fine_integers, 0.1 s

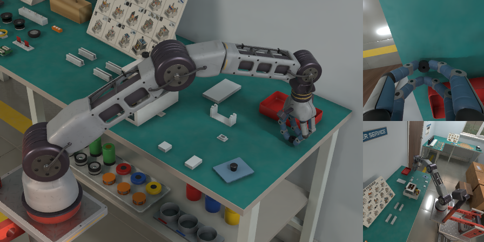R 908 -450 28, 7 -1 -100, 18 98 0, 17, tips 19 -15 146, 18 17 146, -18 5 142, -18 -5 142. Base. Camera -389 -1053 1100, 62 51 -59, 64 -76 2
90841,-44972,2813,2708,30622,-136,1670,1879,-1532,14594,1842,1738,14596,-1842,541,14227,-1842,-482,14230,0,0,0

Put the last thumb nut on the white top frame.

90590,-44631,4613,2709,30617,-140,186,1871,673,13524,1842,-1409,12968,-1842,-1477,13046,-1842,1492,13118,-1,-8,-4
